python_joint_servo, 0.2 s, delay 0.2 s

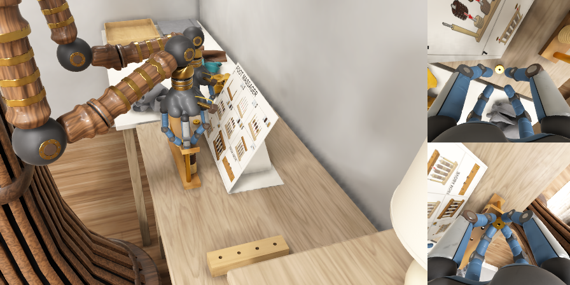R joints -38 -7 10 115 1 -108 -143, 432 -60 182, 0 0 -100, -99 15 0, 23, tips 0 -21 179, 22 0 178, 0 21 179, -21 0 179. L joints -32 3 42 92 -2 -94 61, 551 312 81, 0 0 -100, -32 -95 0, 44, tips 0 32 179, 32 0 179, 0 -31 179, -32 0 179. Torso joints 626. Base. Camera 256 -1028 836, 22 80 -56, 96 -27 -2
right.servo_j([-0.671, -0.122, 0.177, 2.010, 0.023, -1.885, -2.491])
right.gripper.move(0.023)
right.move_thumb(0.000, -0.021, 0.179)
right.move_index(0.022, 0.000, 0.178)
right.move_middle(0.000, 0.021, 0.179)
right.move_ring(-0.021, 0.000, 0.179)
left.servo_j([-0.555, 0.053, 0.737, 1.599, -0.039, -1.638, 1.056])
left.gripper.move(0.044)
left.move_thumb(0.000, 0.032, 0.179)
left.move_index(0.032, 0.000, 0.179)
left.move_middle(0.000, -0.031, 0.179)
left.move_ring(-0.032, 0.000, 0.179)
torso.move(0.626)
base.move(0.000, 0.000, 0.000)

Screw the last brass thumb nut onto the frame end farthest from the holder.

right.servo_j([-0.671, -0.123, 0.178, 2.009, 0.023, -1.885, -2.492])
right.gripper.move(0.008)
right.move_thumb(0.000, -0.007, 0.171)
right.move_index(0.003, -0.002, 0.168)
right.move_middle(0.000, 0.002, 0.168)
right.move_ring(0.001, -0.001, 0.166)
left.servo_j([-0.552, 0.057, 0.737, 1.523, -0.045, -1.562, 1.178])
left.move_index(0.031, 0.000, 0.179)
left.move_middle(0.000, -0.032, 0.179)
